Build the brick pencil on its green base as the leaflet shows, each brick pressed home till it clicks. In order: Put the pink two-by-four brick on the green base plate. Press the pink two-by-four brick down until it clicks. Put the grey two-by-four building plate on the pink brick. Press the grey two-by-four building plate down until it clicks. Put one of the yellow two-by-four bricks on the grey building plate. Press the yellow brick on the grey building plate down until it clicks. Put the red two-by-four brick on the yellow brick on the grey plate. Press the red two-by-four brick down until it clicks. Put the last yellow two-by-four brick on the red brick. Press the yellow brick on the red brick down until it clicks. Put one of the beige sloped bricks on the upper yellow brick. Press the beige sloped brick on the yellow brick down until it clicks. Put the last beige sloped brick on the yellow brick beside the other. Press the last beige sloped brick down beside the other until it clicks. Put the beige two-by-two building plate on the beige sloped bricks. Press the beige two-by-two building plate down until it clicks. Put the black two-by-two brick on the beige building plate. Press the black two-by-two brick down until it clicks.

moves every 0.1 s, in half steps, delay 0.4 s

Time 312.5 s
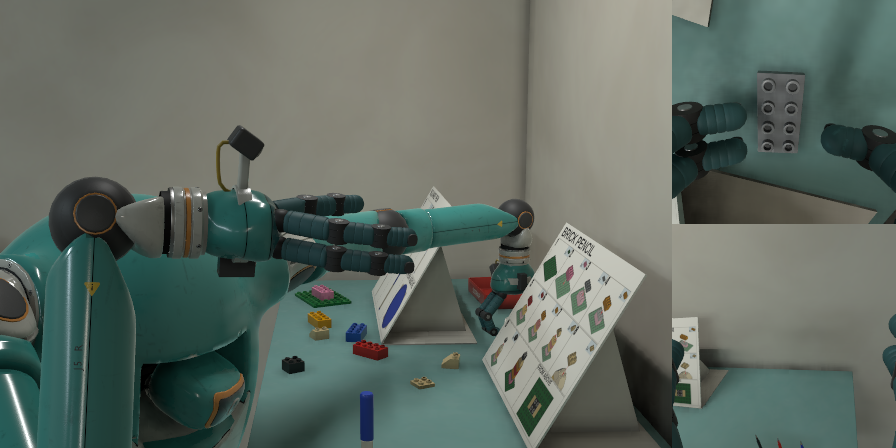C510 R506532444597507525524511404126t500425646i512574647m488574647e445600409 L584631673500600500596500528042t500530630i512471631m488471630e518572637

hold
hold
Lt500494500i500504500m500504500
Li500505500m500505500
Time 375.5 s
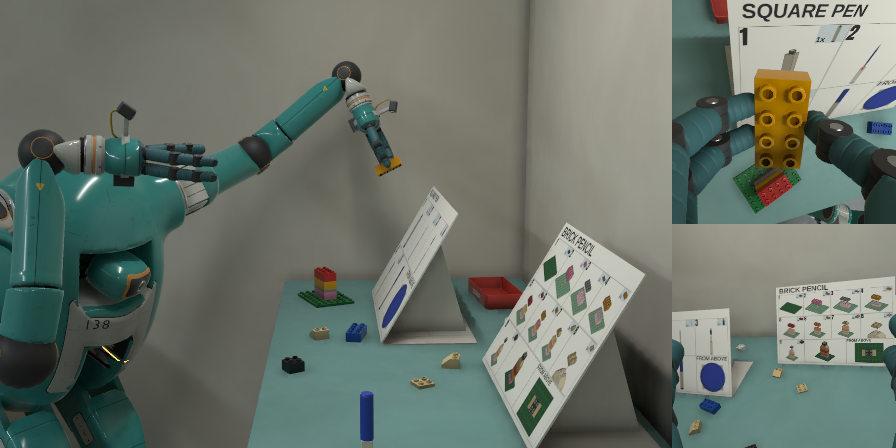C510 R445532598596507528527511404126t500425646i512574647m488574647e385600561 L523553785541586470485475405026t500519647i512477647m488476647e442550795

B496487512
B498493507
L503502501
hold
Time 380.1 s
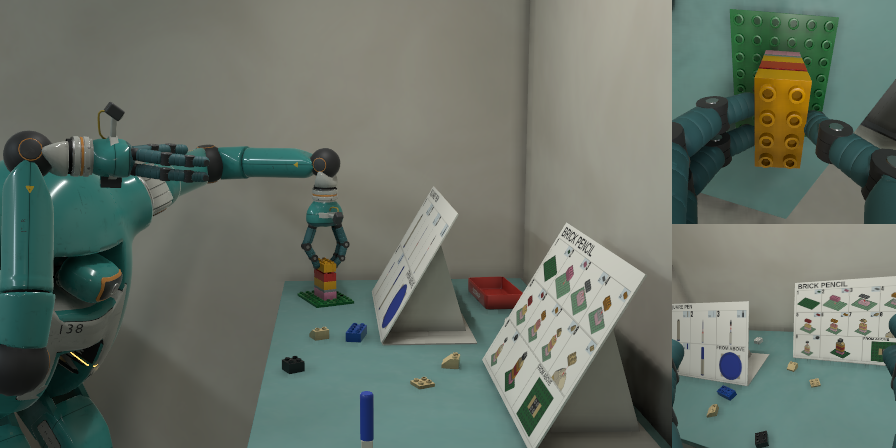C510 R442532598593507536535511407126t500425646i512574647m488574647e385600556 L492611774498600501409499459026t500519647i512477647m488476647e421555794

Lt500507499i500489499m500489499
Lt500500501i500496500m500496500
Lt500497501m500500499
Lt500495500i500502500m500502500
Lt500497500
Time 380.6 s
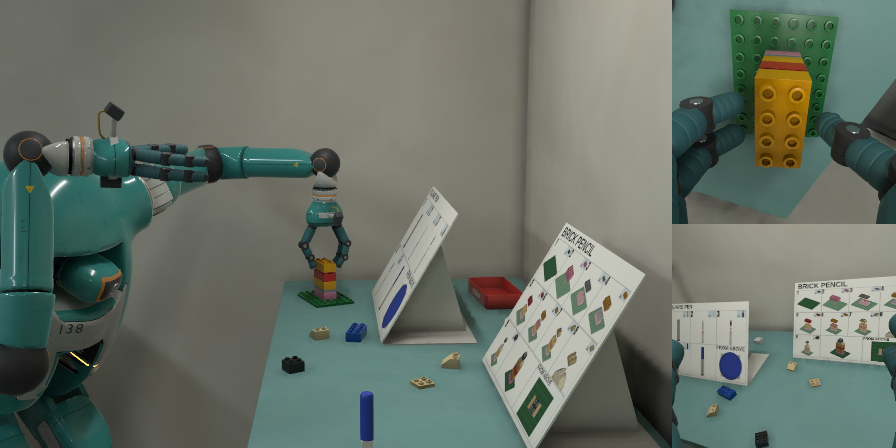C510 R442532598593507536535511407126t500425646i512574647m488574647e385600556 L492611774498600501409499459050t500531645i512464647m488463647e421555794

Li500501500
Lt500499500
hold
hold
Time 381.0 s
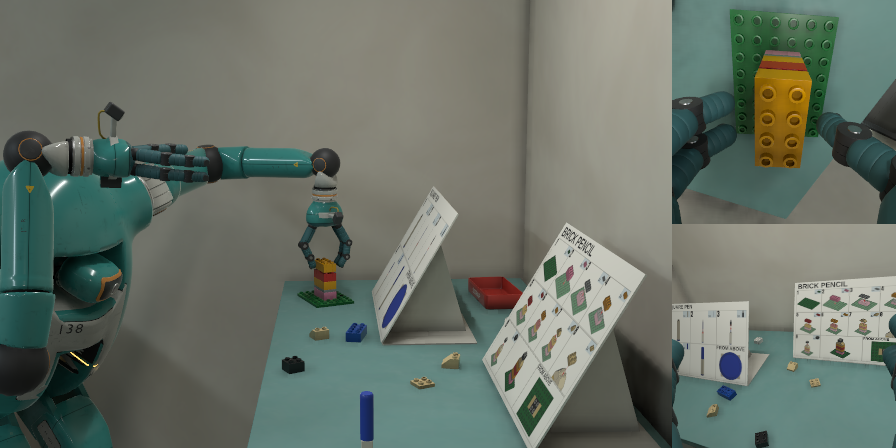C510 R442532598593507536535511407126t500425646i512574647m488574647e385600556 L492611774498600501409499459049t500528645i512462647m488462646e421555794

L500470500501500497500t500518500i500494500m500494500
L504444502502500496500
L523456513503500493500
L546482522503500491500
L549500523502500489500
L537510519502500489500
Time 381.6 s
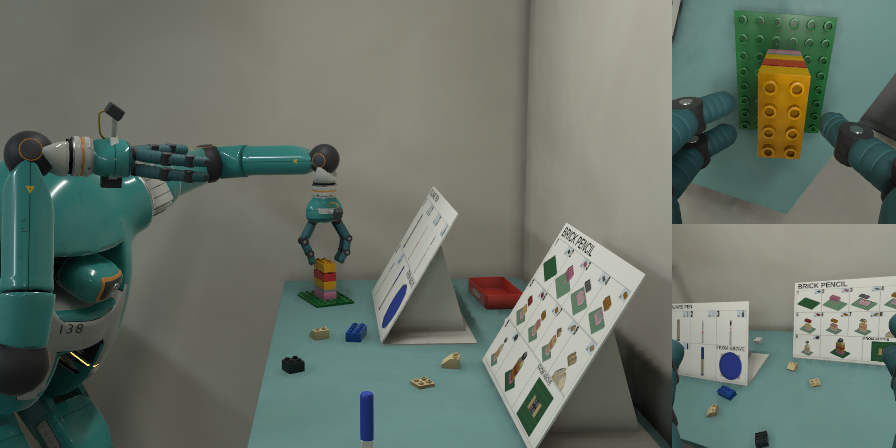C510 R442532598593507536535511407126t500425646i512574647m488574647e385600556 L493604775501600502409501459068t500542646i512458647m488457647e421554794

L521512510
L507514503
L500522500
L500526500
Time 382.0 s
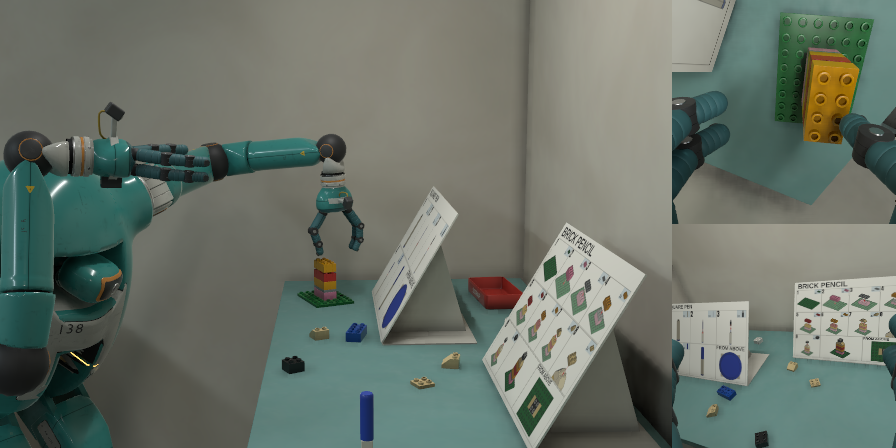C510 R442532598593507536535511407126t500425646i512574647m488574647e385600556 L501604779507600503409508459071t500545646i512457647m488456647e424554793

L500532500t500499500
L501536502
hold
L504528502t500500502
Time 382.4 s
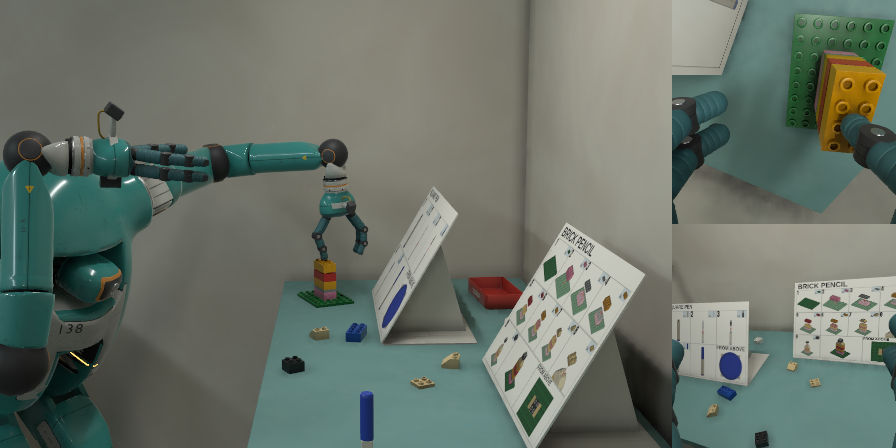C510 R441532597593507536535511407126t500425646i512574647m488574647e384600556 L502606779508600503409508459073t500546645i512456647m488456647e425554793

L502506503t500502503
L501480502
L501478502
hold
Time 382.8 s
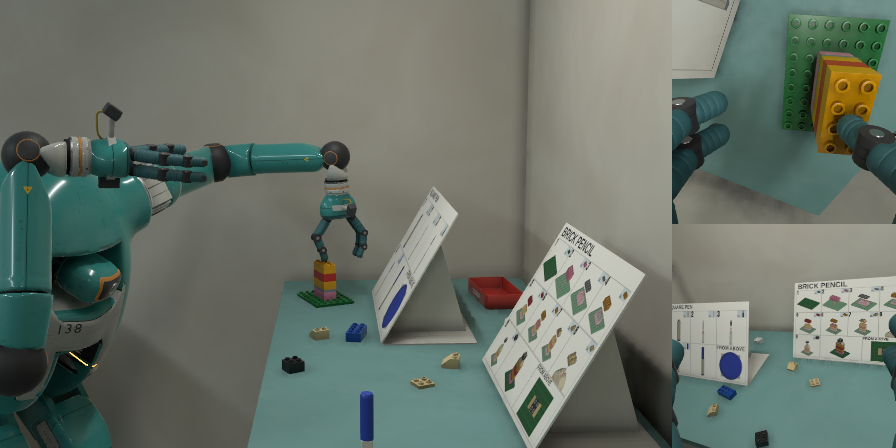C510 R441532597593507536535511407126t500425646i512574647m488574647e384600556 L502608779505600503409506460070t500544644i512456647m488456647e426554793

Lt500500499
hold
hold
hold
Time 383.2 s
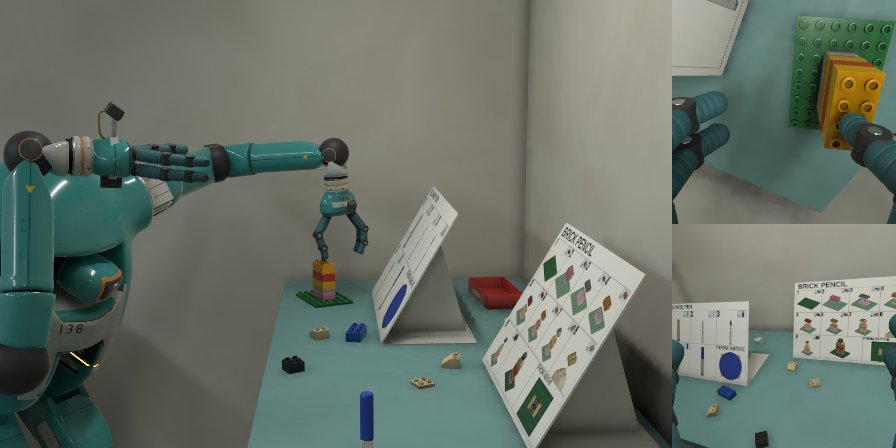C510 R442532598593507536535511407126t500425646i512574647m488574647e385600556 L502605779508600504409509459071t500545646i512456647m488456647e425554793

R517520510494500499500t500508500i500492500m500492500 L497472499497500499500
R537540523486500497500t500512500i500488500m500488500 L493442497493498497500
R548554533481498496500t500511500i500489500m500489500 L480426492487494495500
R552562535476498497500t500508499i500490499m500490499 L464422486480490492500e466502511
R553572536474496498500t500507500i500489500m500489500 L444426478476490492500
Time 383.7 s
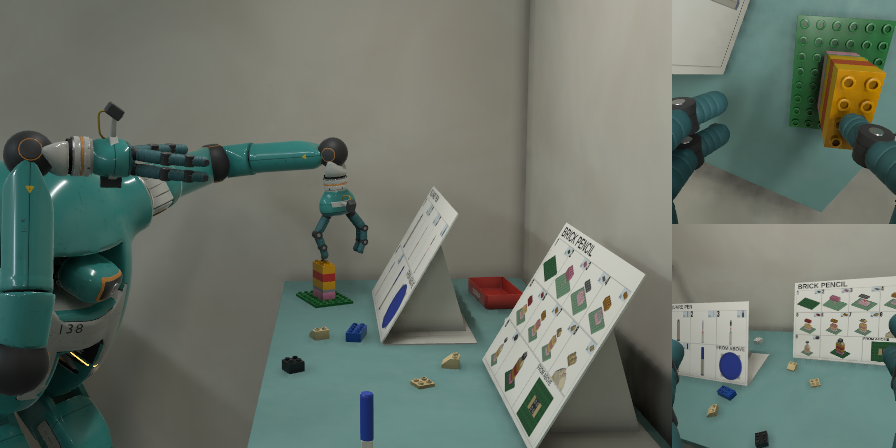C510 R443533598593507536535510407126t500427646i512571647m488571647e384601557 L502602779509600503409509459071t500545645i512456647m488456647e424554793

R553576536473494499500t500506500i500489500m500489500 L428434471474490491500
R552582535470490498500t500506500i500488500m500488500 L421440469473490489500e424508515
R546586532471488500500t500507500i500489500m500489500 L417448467474490491500e419506511
R535586527471484503500t500508500i500489500m500489500 L412454463476490490500e422520506
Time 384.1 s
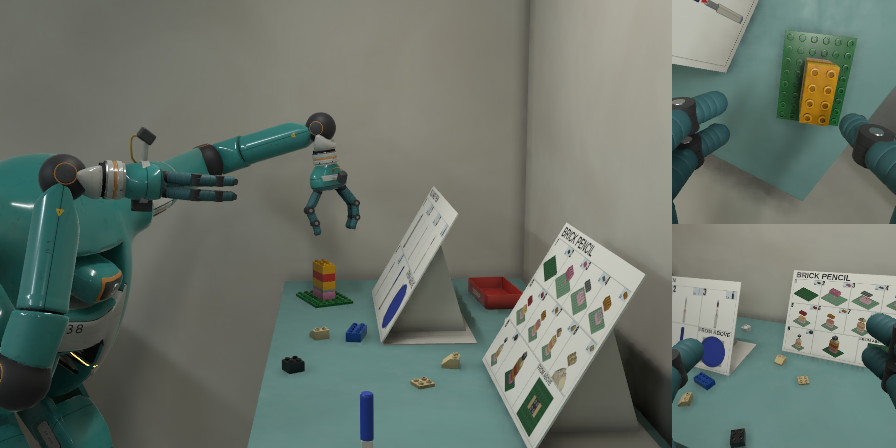C510 R455547606593511536537493407098t500441646i512556647m488556647e383609562 L494586776514598490412508452071t500545645i512456647m488456647e417555795

R527586523470482506500t500508500i500490500m500490500 L411458461475490488500
R514580514473478506500t500509500i500495500m500495500 L409462462475490488500
R503576508474476508500t500509500i500496500m500496500 L408468460475490488500e410530491
R491570501475476510500t500509500 L406470460474490486500e397526483
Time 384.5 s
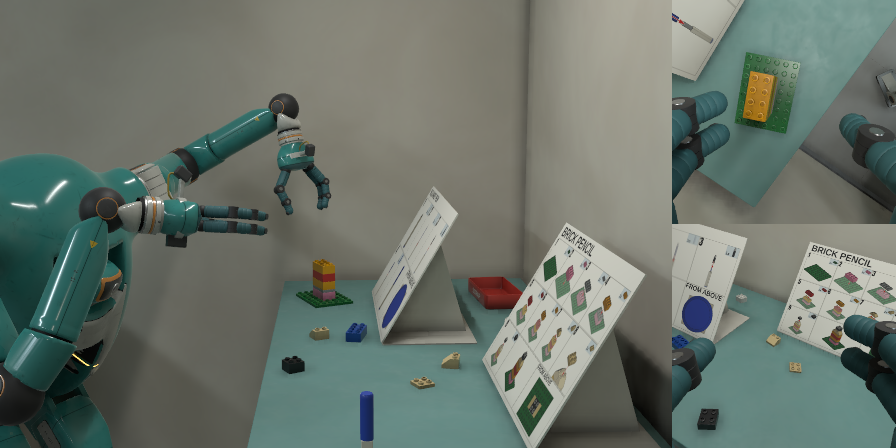C510 R465566613589521541545473415077t500449646i512542647m488542647e379615564 L476574768525593474417507444071t500545645i512456647m488456647e400559798

R483564497478474510500t500501500i500496500m500496500 L406470460473492485500e401536475
R474558491479472512500t500508499i500491499m500491499 L408474460473492485500
R467554486480472513500t500502499i500498499m500498499 L414478462474490483500
R459550482480472513500t500510498i500496499m500496499 L422482466476492485500
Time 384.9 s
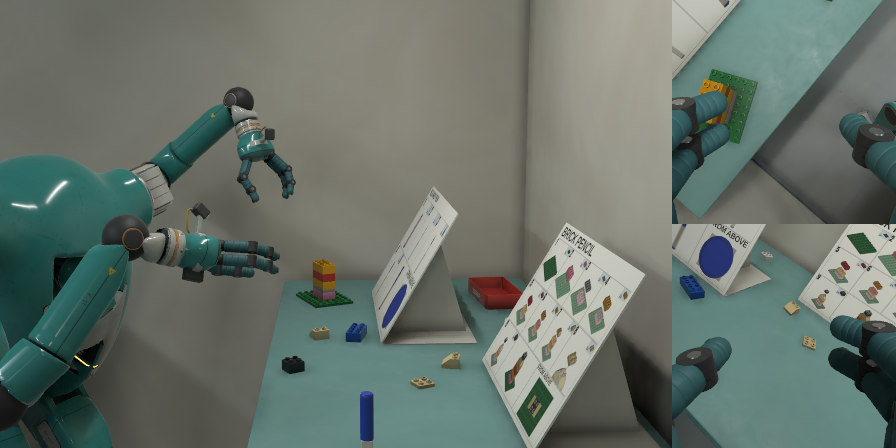C510 R466583615580535550560460431060t500460646i512536647m488536647e373615560 L456566760537584461423505437071t500545645i512456647m488456647e380566796

R452546479480474513500t500500501i500504500m500504500 L429486470477492484500
R449540479482474512500t500499501 L443490476477492484500
R452532479485476513500 L459492482480494485500
R471518486491486508500 L479496490486496490500
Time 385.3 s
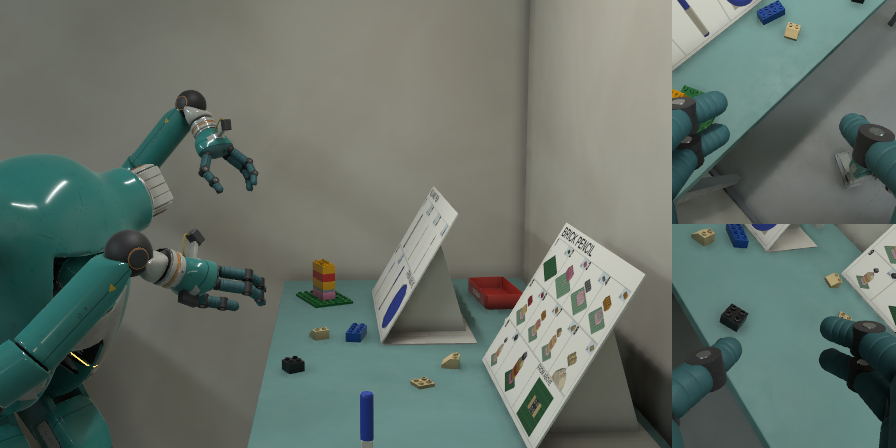C510 R458595613565549558576457452049t500465645i512531646m488531646e367611553 L438561752550571450428502431071t500545645i512456647m488456647e363578788

hold
R500502500 L500500500
hold
hold
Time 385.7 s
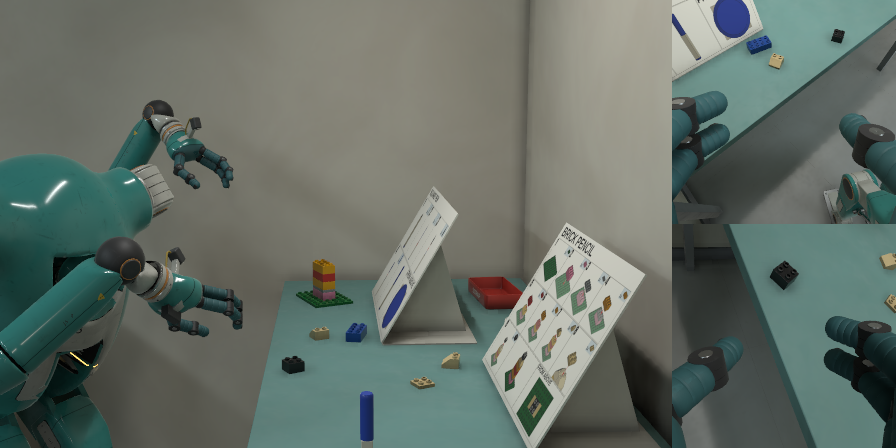C510 R449602609551560561586459469053t500464646i512534646m488534646e362608549 L428559747560558445432501427071t500545645i512456647m488456647e355589780

hold
hold
L501500502
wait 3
B501501502
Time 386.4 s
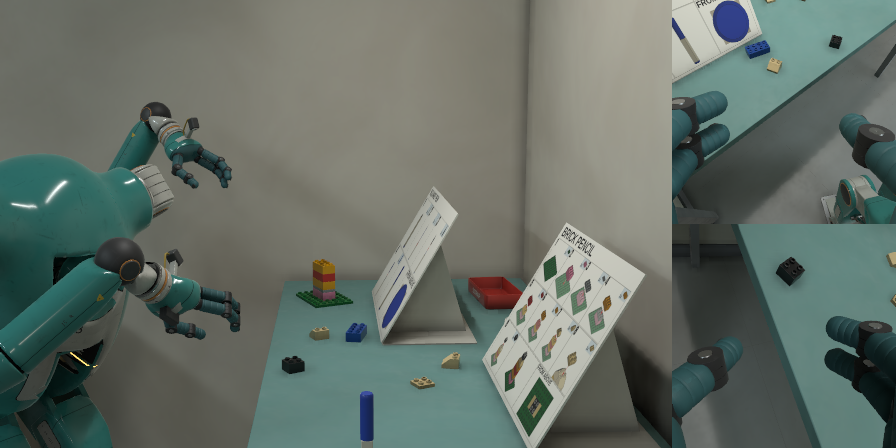C510 R449602609551561561586459469053t500464646i512534646m488534646e362608549 L428559748560557444432500427071t500545645i512456647m488456647e355589780

B503502509
B506503519
B510505530
B513507539
B515509548
B517511556
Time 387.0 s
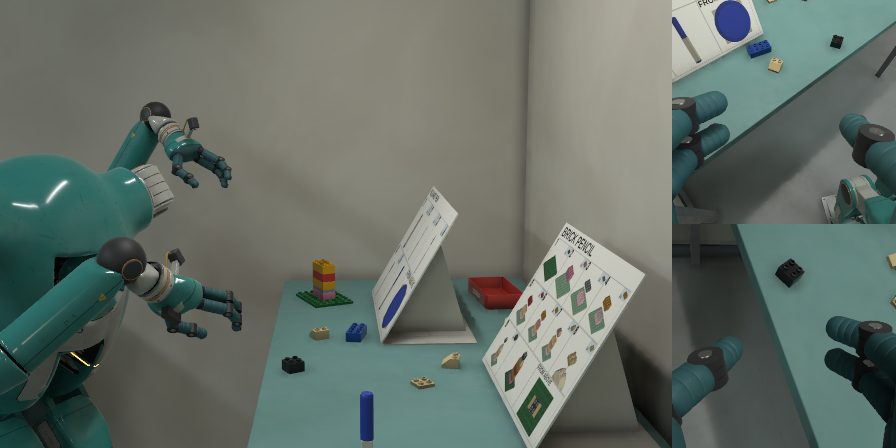C510 R452602612549561563587459472053t500464646i512534646m488534646e367608549 L428559750562557446434500425071t500545645i512456647m488456647e354589780

B520512563
B522513569
B523514573
B523515576
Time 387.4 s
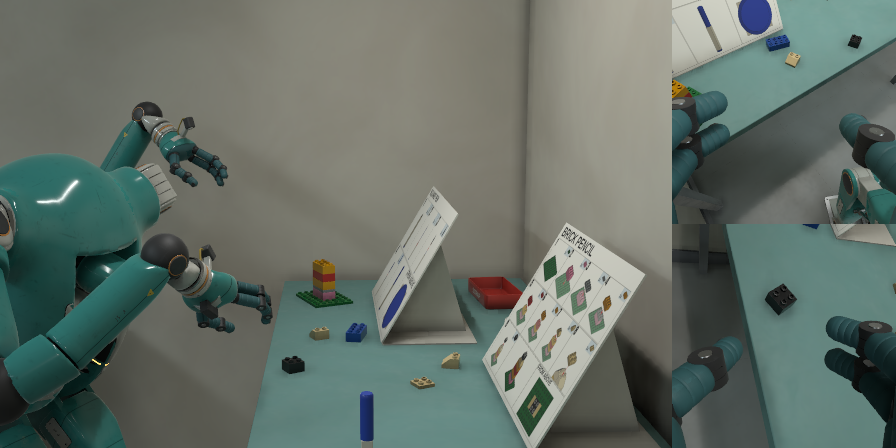C510 R465602623541561568590459482053t500464646i512534646m488534646e392608552 L425559757567557454443500418071t500545645i512456647m488456647e346589779

B524515578
L498500501 B524516580
B524515579
B524515577
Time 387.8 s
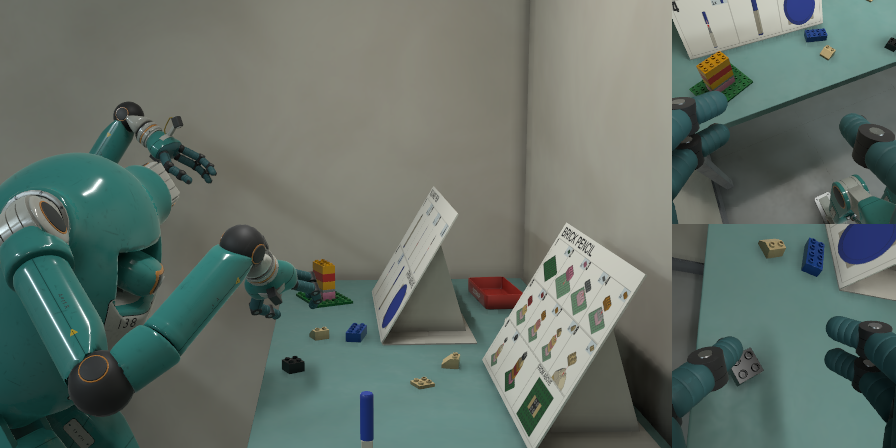C510 R484602648526561575591459502053t500464646i512534646m488534646e429608563 L416559771576557469462500407071t500545645i512456647m488456647e335589775

B523514573
B521513569
B519512563
B518511556
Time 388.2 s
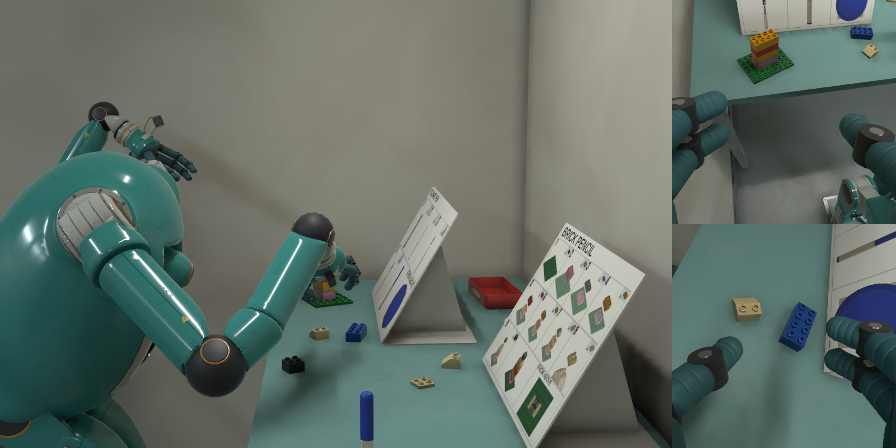C510 R500602684504561579588459526053t500464646i512534646m488534646e466608585 L402559784581557490488500401071t500545645i512456647m488456647e324589767

B516509549
B513507540
B509505530
B506504520
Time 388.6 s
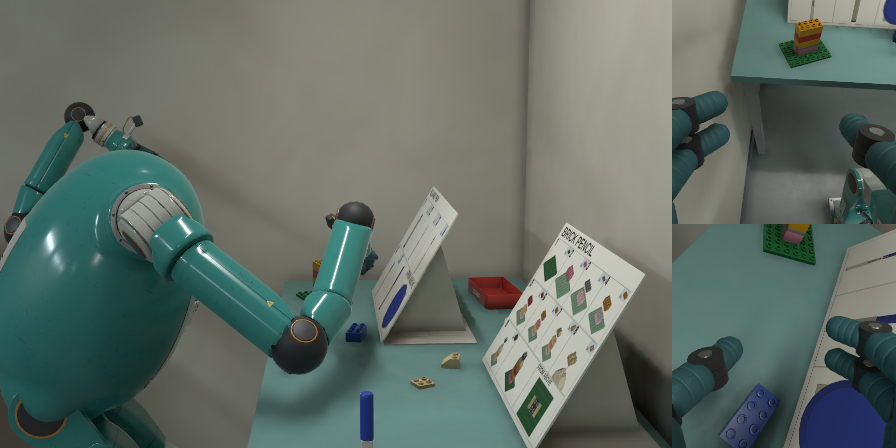C510 R505602710490561579582459541053t500464646i512534646m488534646e491608608 L391559791582557505506500400071t500545645i512456647m488456647e316589760

B503502510
hold
hold
hold
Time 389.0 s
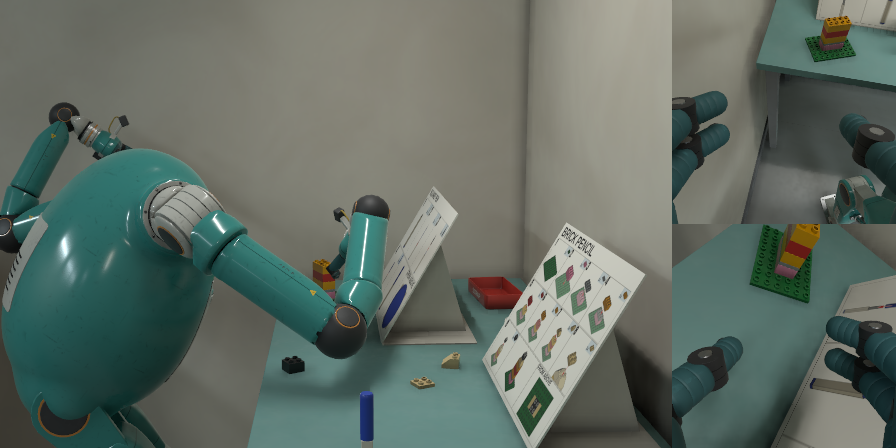C510 R506602726482561577577460550053t500464646i512534646m488534646e502608622 L384559794581557514517500401071t500545645i512456647m488456647e313589756

hold
R498502497498500501500
R490504475493498504500
R481508450487498506500
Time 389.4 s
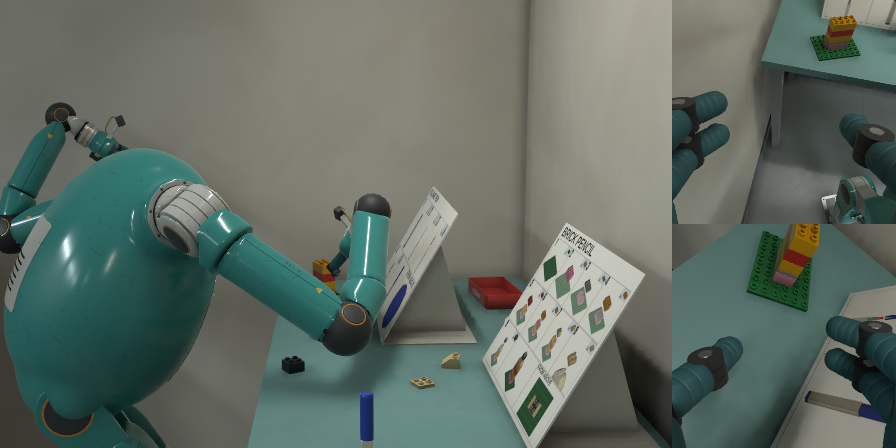C510 R506602728481561577576459551053t500464646i512534646m488534646e502608622 L383559794581557515518500402071t500545645i512456647m488456647e313589755

R473516431484498508500
R467522419484498508500
R464528414483498507500
R466532417484496506500
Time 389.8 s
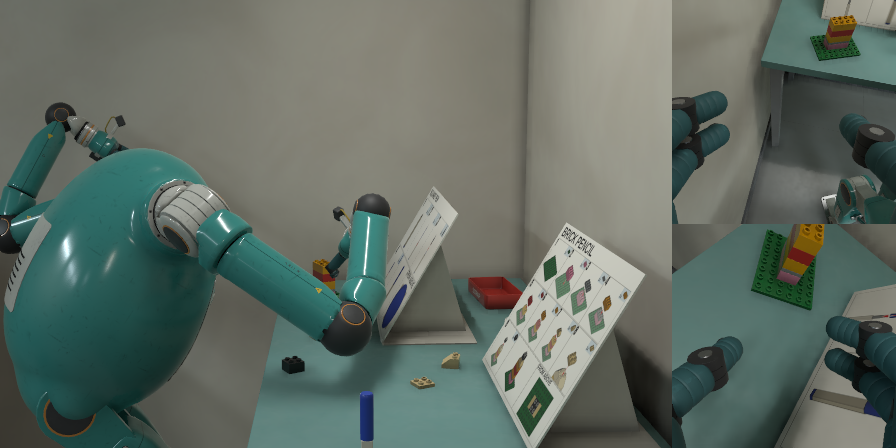C510 R504603722479564574577464553053t500464646i512534646m488534646e502607618 L383559795581557515518500402071t500545645i512456647m488456647e313589755

R470536426486496505500
R474540440486498505500
R483544461489498505500
R491542480492498503500
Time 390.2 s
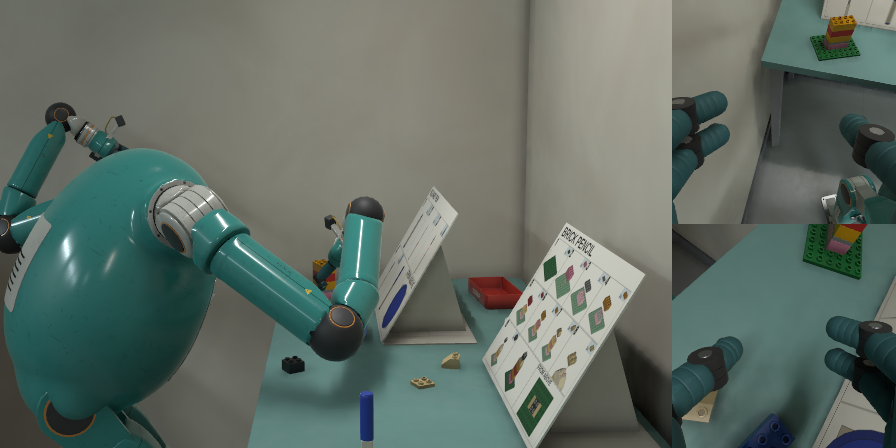C510 R496609704475571566577474558053t500464646i512534646m488534646e495605603 L383559795581557515518500402071t500545645i512456647m488456647e313589755

R497526492496500501500
hold
hold
hold
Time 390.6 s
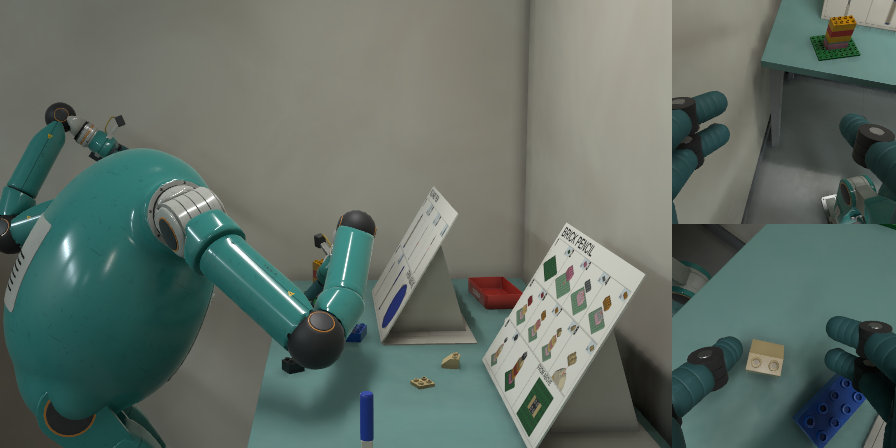C510 R492617695472575560577481560053t500464646i512534646m488534646e489606595 L383559795581557515518500402071t500545645i512456647m488456647e313589755

R493514507
R489530512
R491538508
R497536502e481522501
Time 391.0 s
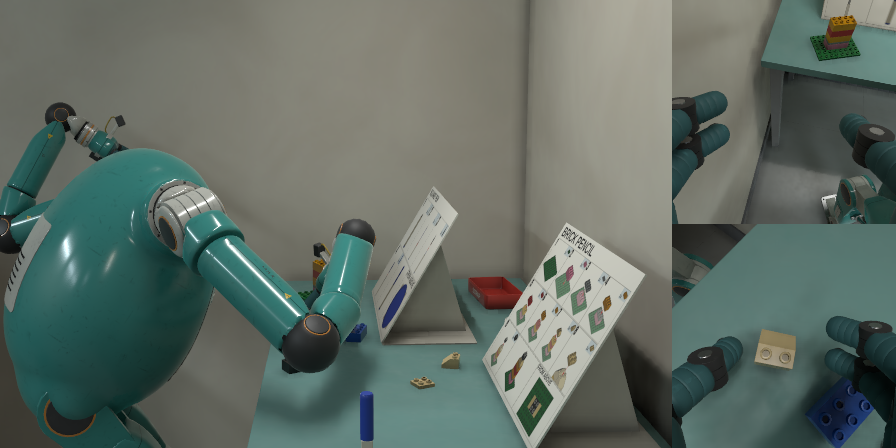C510 R492619694472576559577481560053t500464646i512534646m488534646e488606595 L383559795581557515518500402071t500545645i512456647m488456647e313589755

R500528500
R500520500
hold
hold
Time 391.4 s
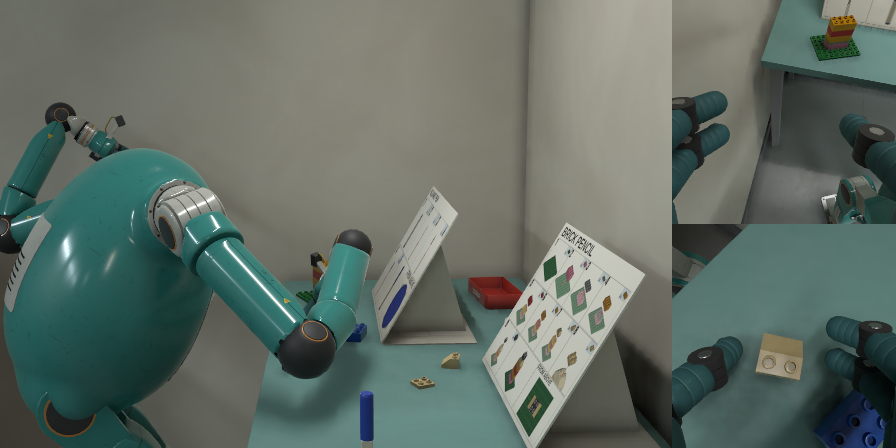C510 R490627696472576559577482561053t500464646i512534646m488534646e486610595 L383559795580557515518500402071t500545645i512456647m488456647e313589755

Rt500499500
hold
Rm500490500
Rm500490501
Rt500513500m500486499
Rt500515500m500486497
Rt500513500m500486497
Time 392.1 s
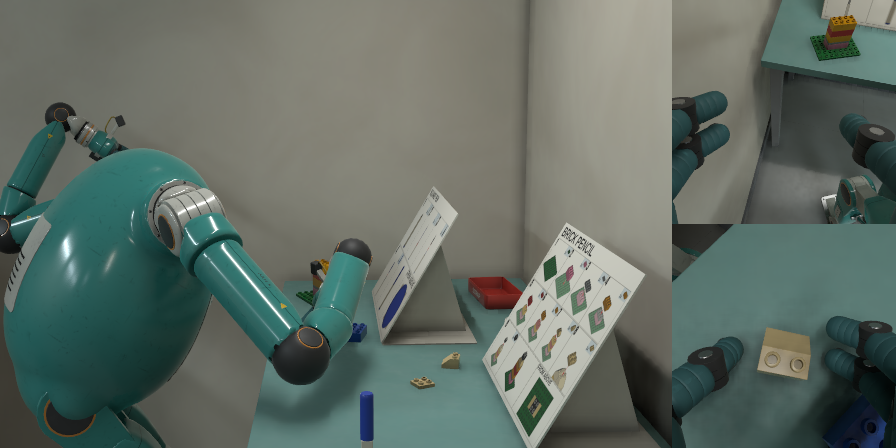C510 R490629696472575559578482560052t500465645i512534646m488534646e484611595 L383559795581557515518500402071t500545645i512456647m488456647e313589755

Rt500507500m500487497
R500500500t500507500m500487497
Rt500507499
hold
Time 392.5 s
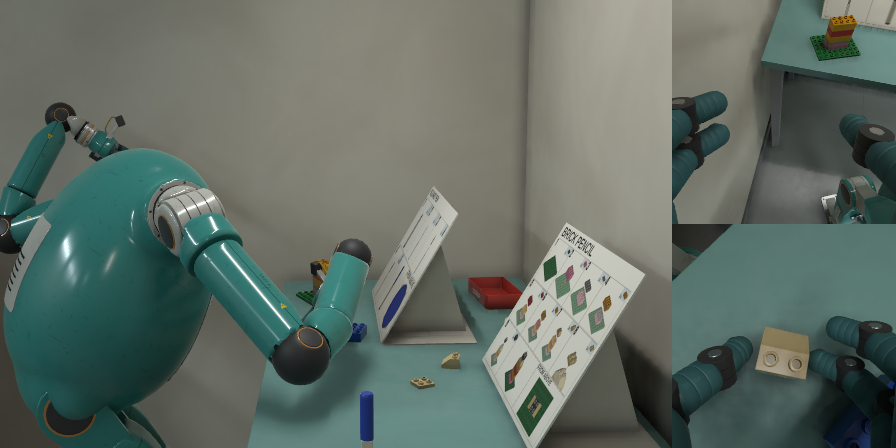C510 R490629696472576559578482560034t500475646i512534646m488519645e484611595 L383559795581557515518500402071t500545645i512456647m488456647e313589755

hold
R499476503
R501448509
R501432526
R500426546
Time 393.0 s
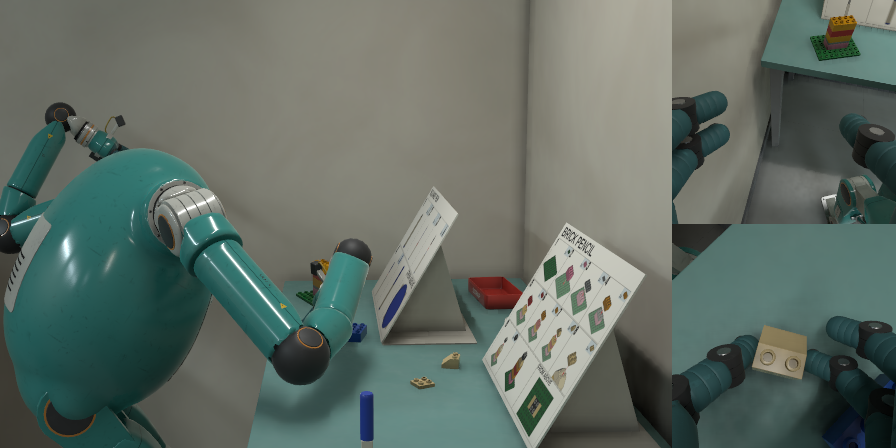C510 R490629696472576559577482560034t500476647i512534646m488518646e484611595 L383559795581557515518500402071t500545645i512456647m488456647e313589755

R498428569
R499436585
R499446595500498500500
R497456599
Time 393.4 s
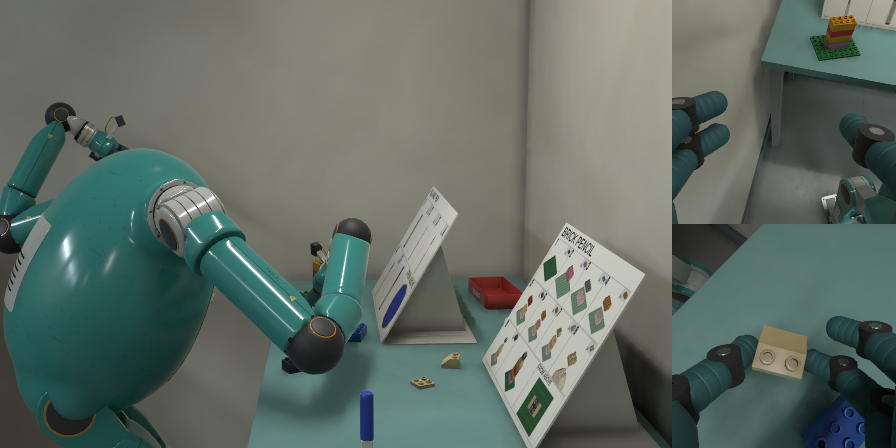C510 R490614703472576559578481560034t500476647i512534646m488518646e494607602 L383559794580557515518500402071t500545645i512456647m488456647e313589755

R497464603
R498468605
R498474605
R498478608
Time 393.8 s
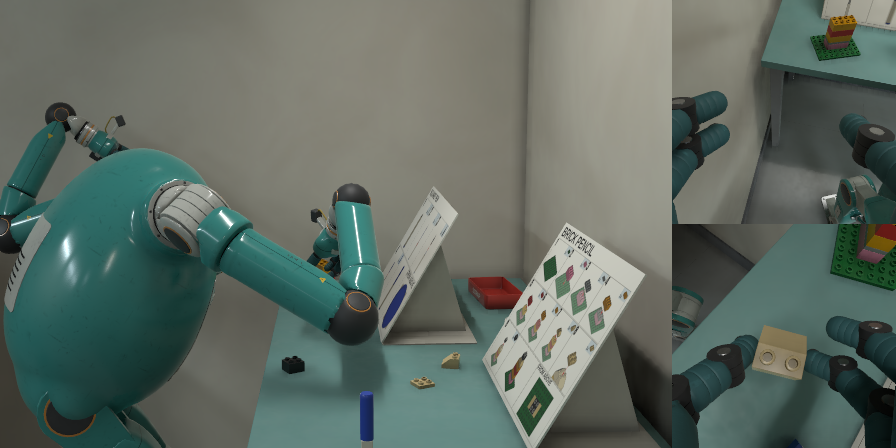C510 R490602724471576559577482561034t500476647i512534646m488518646e507601625 L383559795580558515518500402071t500545645i512456647m488456647e313589755

R498484608502500499500
R499488609
R498494608499500498500
R498500605
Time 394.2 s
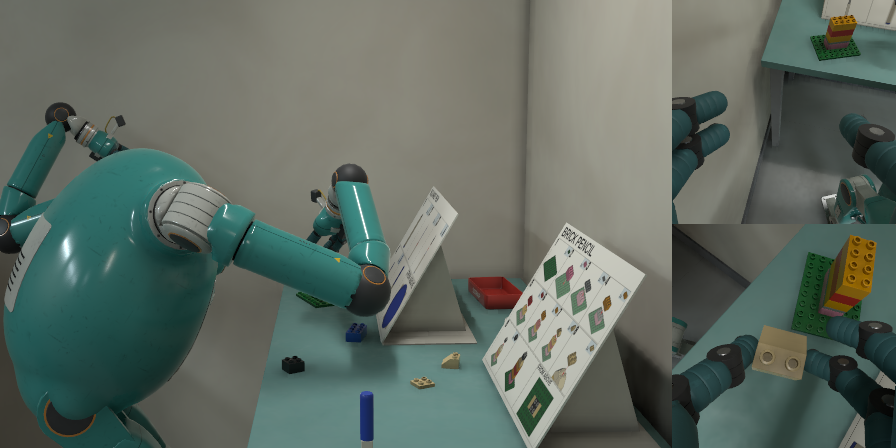C510 R489597745471576559577482561034t500476647i512534646m488518646e512595649 L383559795580558515518500402071t500545645i512456647m488456647e313589755

R500508594502500499500
R500516579
R500530553502500499500
R500536529
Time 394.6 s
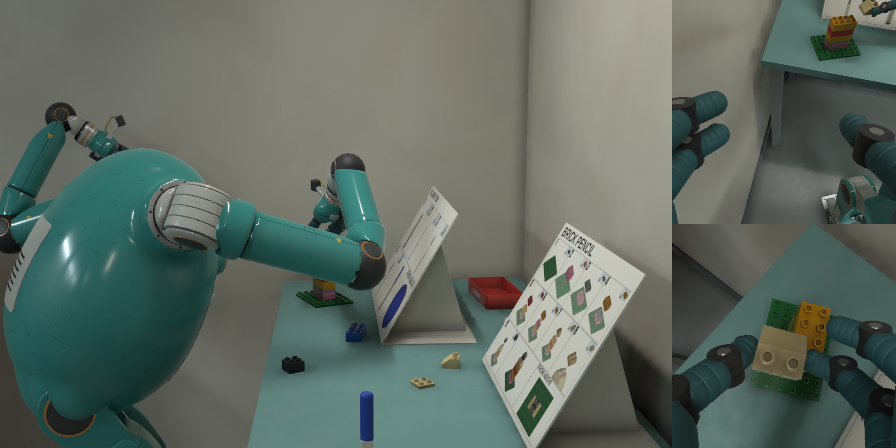C510 R489596771470576557576483562034t500476647i512534646m488518646e510589670 L383559795580558515518500402071t500545645i512456647m488456647e313589755

R501526512
R502510503
hold
hold
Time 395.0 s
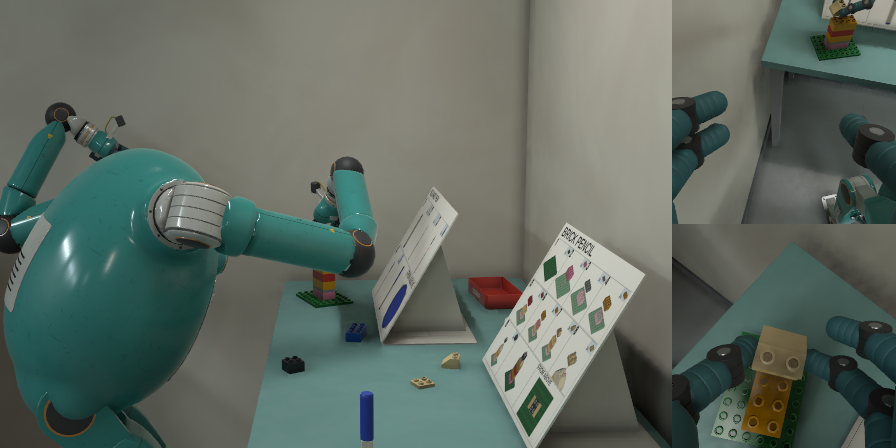C510 R489601781470576557576482563034t500476647i512534646m488518646e506588680 L383559795580558515518500402071t500545645i512456647m488456647e313589755

R507502486503500501500
R512506475504500502500
R512508478502500503500
R504508488
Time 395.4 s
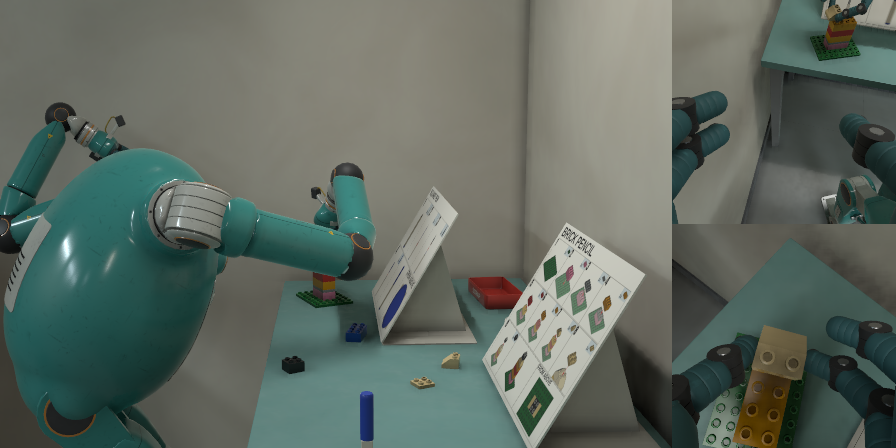C510 R489603782471576558576482562034t500476647i512534646m488518646e505589680 L383559795581557515518500402071t500545645i512456647m488456647e313589755

R501508494
R502508499
R502510499
R500512500
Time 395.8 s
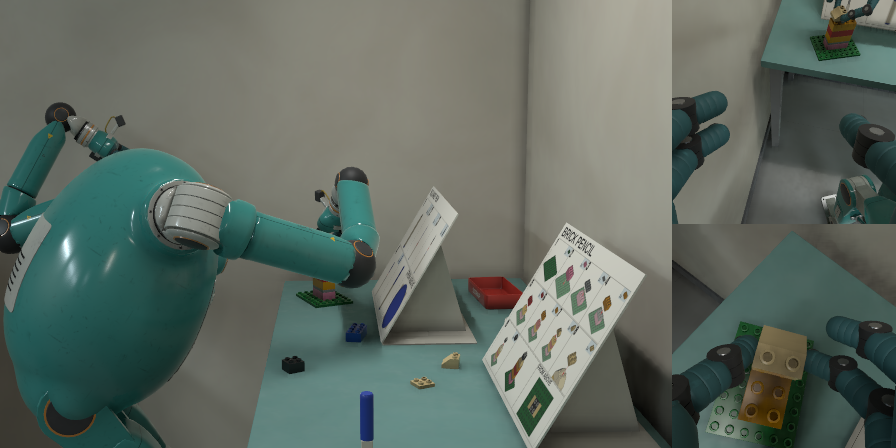C510 R491604777469574559576482562034t500476647i512534646m488518646e506592675 L383559794581557515518500402071t500545645i512456647m488456647e313589755

hold
hold
hold
Rt500485499i500497501m500510500
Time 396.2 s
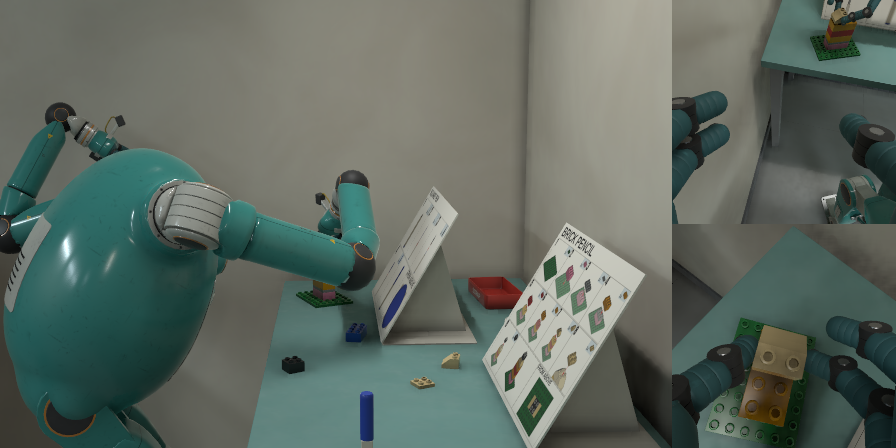C510 R491606777469574560576482562033t500476647i512534646m488518646e506593675 L383559795581557515518500402071t500545645i512456647m488456647e313589755

Rm500509499
Rt500486498i500497500
Rt500495499m500511500
Rt500503500m500507501
Rt500506500m500504501
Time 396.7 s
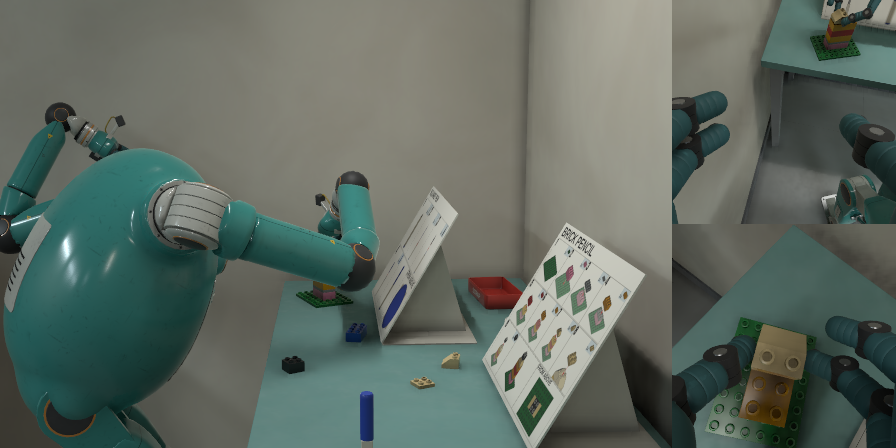C510 R491606777469575559576482562045t500466647i512533647m488523646e506593674 L383559795580558515518500402071t500545645i512456647m488456647e313589755

R500500500t500506500m500500501
hold
hold
hold
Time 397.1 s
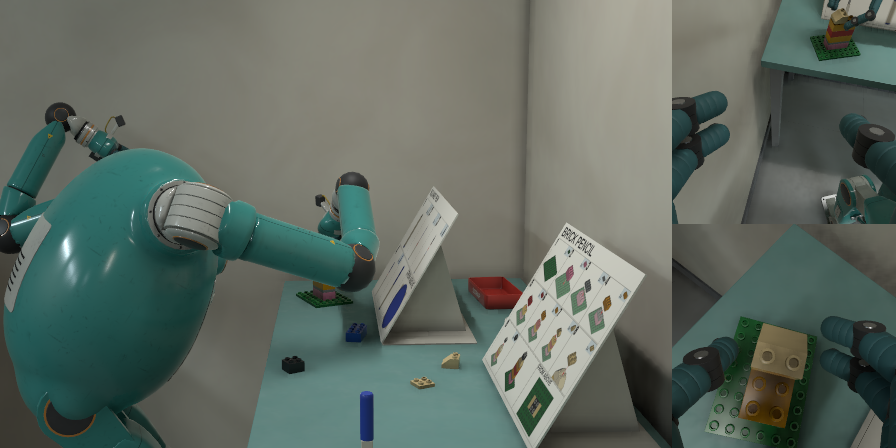C510 R491606777469575559576482562050t500464646i512531646m488532646e506593674 L383559795581557515518500402071t500545645i512456647m488456647e313589755

R500474500499504503500t500496500i500505500m500504500
R504452502497508507500t500488500i500513500m500513500
R524462510493516512500
R544484519490522517500
R547500519491522518500
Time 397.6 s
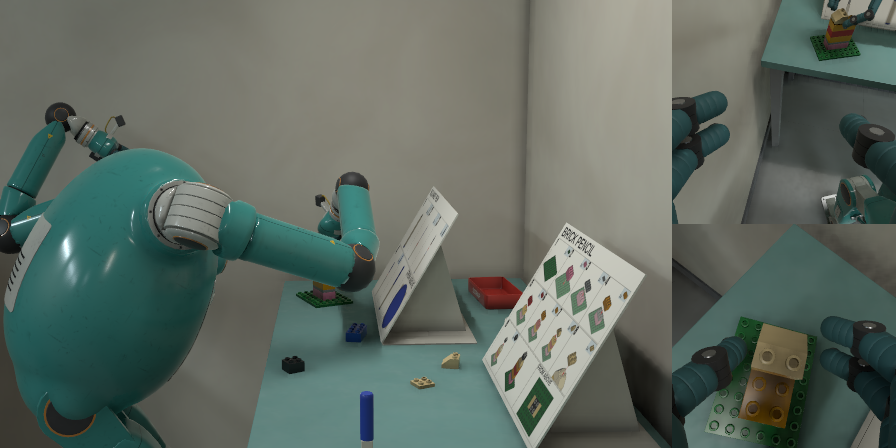C510 R491604777469574559577483561048t500467646i512532646m488532647e506592675 L383559795580558515518500402071t500545645i512456647m488456647e313589755

R537508516493520514500
R520514508496512508500t500499500
R507518503
R501524502
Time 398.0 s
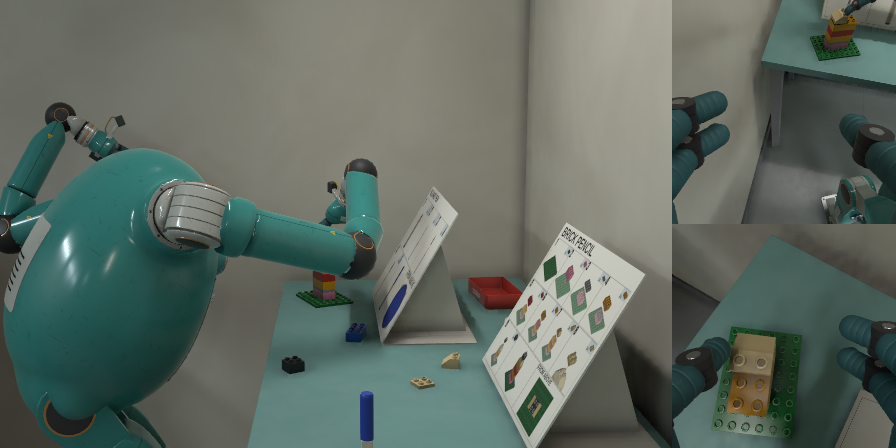C510 R498599780469575559586496551071t500456646i512543646m488544647e507587679 L383559795580557515518500402071t500545645i512456647m488456647e313589755

R500528500
R500532500
R502534499
R502520499
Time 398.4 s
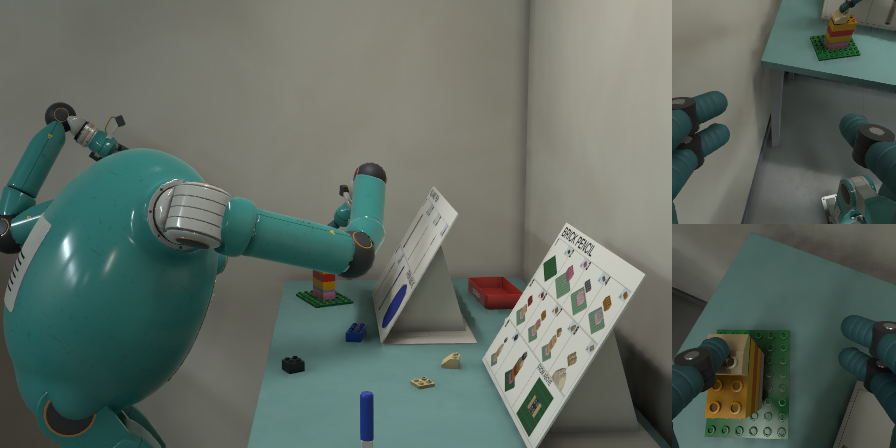C510 R501603781469574559589500546073t500454645i512544646m488544647e506588679 L383559794581557515518500402071t500545645i512456647m488456647e313589755

R500500500
R500478500
R500460500
R500468500
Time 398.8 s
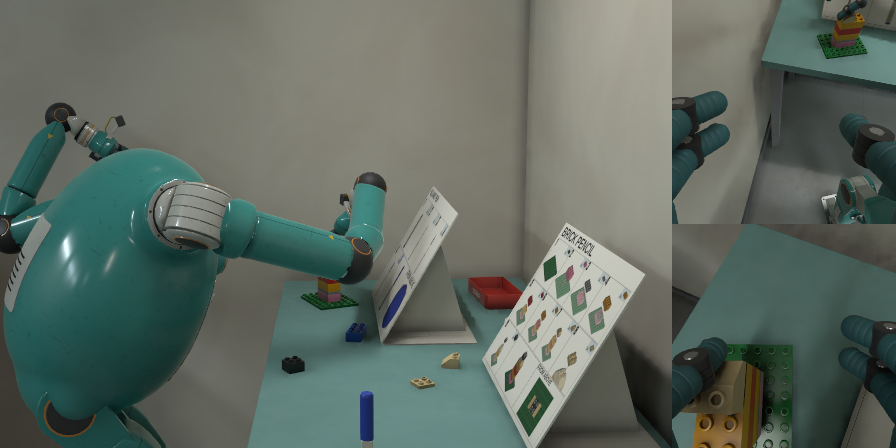C510 R501608781469574559589500546072t500455646i512544646m488544647e505591679 L383559795580558515518500402071t500545645i512456647m488456647e313589755

hold
hold
hold
R501492497
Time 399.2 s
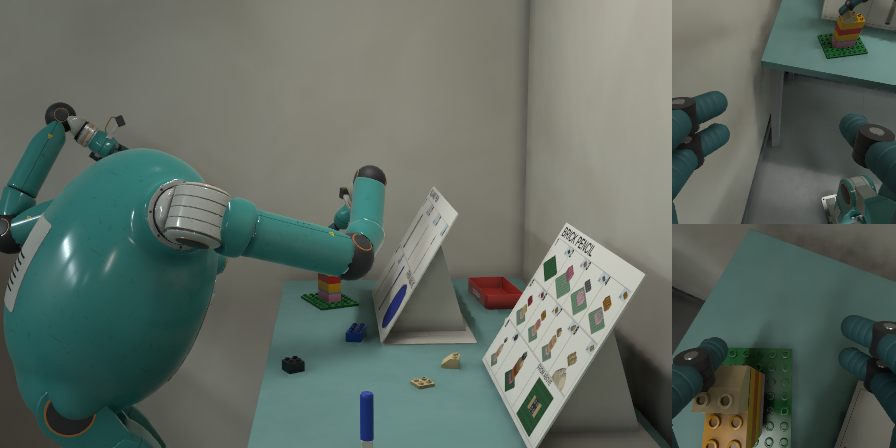C510 R501602781470575559589500546072t500455646i512544646m488544647e506588679 L383559795581557515518500402071t500545645i512456647m488456647e313589755

R504484495
R511490488
R517502479
R517506479
R513510487
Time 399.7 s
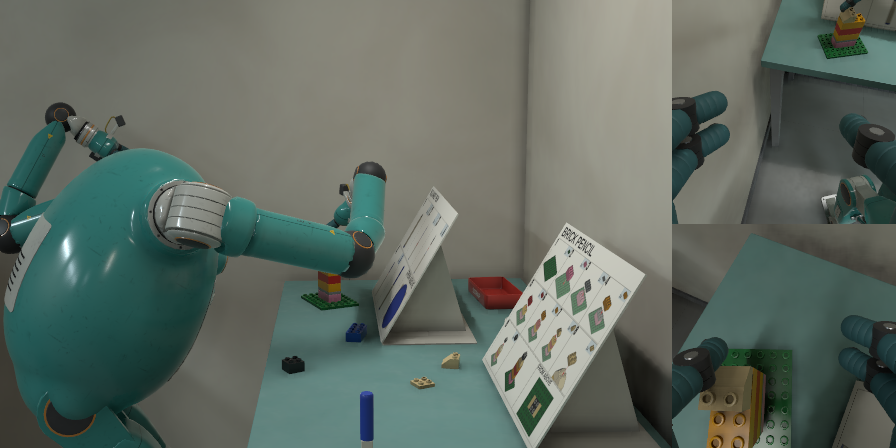C510 R501600781470575559589500546072t500455646i512544646m488544647e506587679 L383559795581557515518500402071t500545645i512456647m488456647e313589755

R506524494
R502538499
R500540500
R502536499
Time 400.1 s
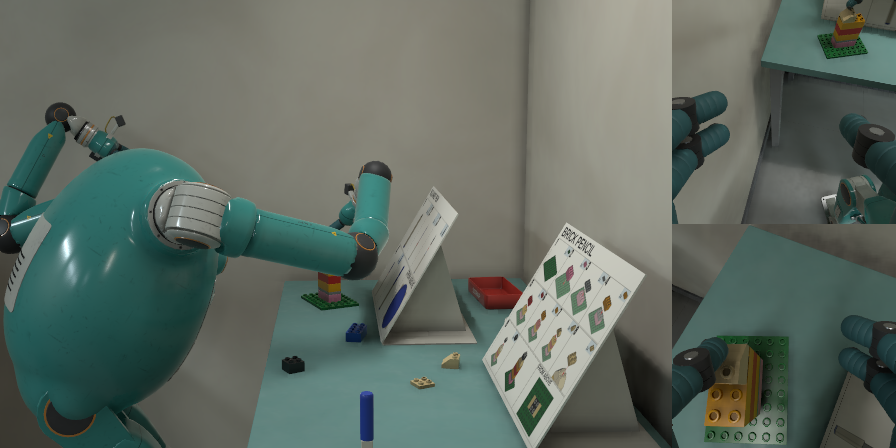C510 R504601777470575559589500546072t500455646i512544646m488544647e507588676 L383559794581557515518500402071t500545645i512456647m488456647e313589755

R500520500
R500500500
R500470500
R500450500
